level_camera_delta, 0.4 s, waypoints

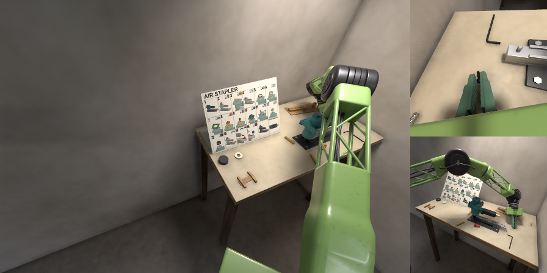R 772 686 813, 53 70 -47, -66 0 -75, 9. Base. Head 23 45. Camera 692, 0 71 71, 100 0 0

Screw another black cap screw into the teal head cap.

R449416453528491535492 B500500500
